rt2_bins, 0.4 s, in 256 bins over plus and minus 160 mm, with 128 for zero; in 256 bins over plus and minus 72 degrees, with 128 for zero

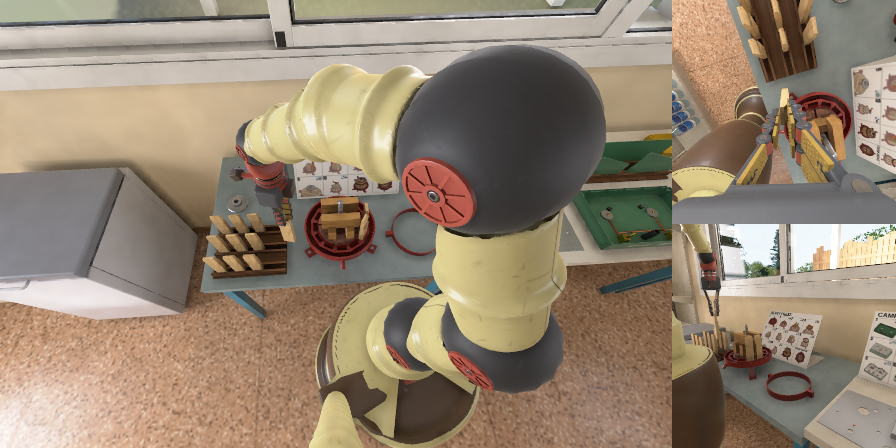R 429 163 1058, 0 1 -100, 85 -53 -1, 10. Base. Camera 35 169 1706, 44 -18 -88, -38 -93 0

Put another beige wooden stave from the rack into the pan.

0 137 67 169 128 128 106 254 128 128 128
